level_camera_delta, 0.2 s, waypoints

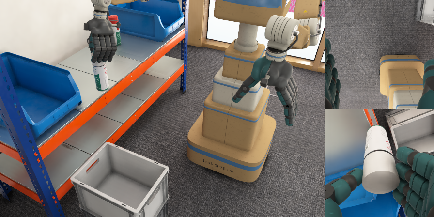R -334 674 1307, -17 96 -22, 64 -6 -77, 53, tips 0 -40 179, 43 39 183, 14 39 183, -14 39 183, -43 38 183. L 332 613 805, 0 100 0, -87 0 49, 156, tips 0 97 180, 43 -93 183, 14 -93 183, -14 -93 183, -43 -93 183. Camera 1539, -1 61 79, 100 2 0

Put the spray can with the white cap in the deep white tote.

R520498450500498500485t500526492i500487497m500486497r500487497l500487497 L500500500
